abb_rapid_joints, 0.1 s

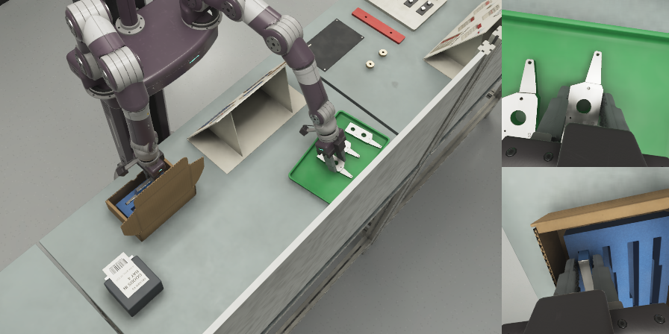R joints 11 7 81 92 -127 0 25, 273 -231 47, 0 0 -100, 100 1 0, 21. L joints 5 71 16 61 -2 6 2, 639 243 21, 44 4 -90, 9 -100 -1, 42. Torso joints 848. Base. Camera 1023 -636 1578, -32 37 -87, 71 70 4
T_ROB_R: MoveAbsJ [11.2,7.0,80.7,92.1,-127.0,0.1,25.2], vmax, fine, tool0;
T_ROB_R: g_MoveTo 20.9;
T_ROB_L: MoveAbsJ [5.3,71.4,16.0,60.9,-2.0,5.6,1.6], vmax, fine, tool0;
T_ROB_L: g_MoveTo 42.1;
Set_torso [848.3];
Set_base [0.0,0.0,0.0];

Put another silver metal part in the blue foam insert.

T_ROB_R: MoveAbsJ [11.0,7.0,80.7,92.1,-127.0,0.0,25.3], vmax, fine, tool0;
T_ROB_R: g_MoveTo 21.6;
T_ROB_L: MoveAbsJ [5.3,71.5,16.0,60.8,-2.0,5.7,1.7], vmax, fine, tool0;
T_ROB_L: g_MoveTo 30.2;
Set_base [0.1,-0.1,0.0];
